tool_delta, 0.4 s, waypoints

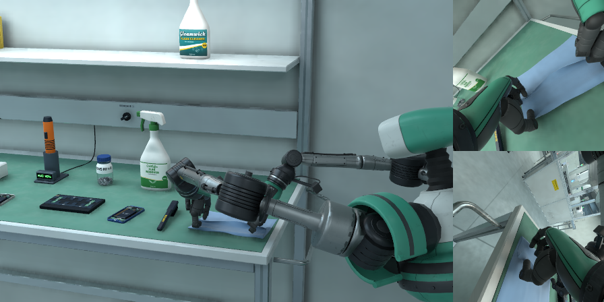R 78 662 1521, -37 91 17, -44 -1 -90, 16, tips 17 26 105, 17 70 108, 6 43 72, -10 41 62, -21 39 58. L -75 665 1568, 0 100 4, -30 4 -95, 18, tips 17 -24 106, 17 -71 107, 6 -43 71, -10 -41 64, -21 -40 58. Camera 1493, 0 27 96, 100 0 0

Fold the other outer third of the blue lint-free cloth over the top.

R500500499501499500504t500496502i500501500m500500501r500500503l500500501 L500500500500500500504t500502500i500499500m500500503r500500502l500501501
